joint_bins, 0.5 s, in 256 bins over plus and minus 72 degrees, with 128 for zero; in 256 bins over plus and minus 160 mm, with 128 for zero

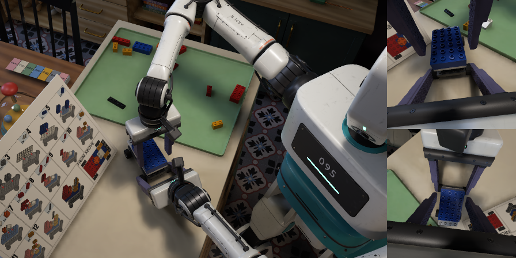R joints -44 109 42 121 -80 80 -45, 370 -339 104, 0 0 -100, 100 -3 0, 72. L joints 75 -12 -102 72 85 -27 -8, 372 -330 20, -1 -77 -64, -100 1 0, 89. Torso joints 356. Base. Camera 658 230 1110, -34 -48 -81, -85 52 5

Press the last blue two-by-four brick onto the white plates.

150 86 127 126 112 164 116 142 128 128 128 128 128 128 128 159 128 128 128 128
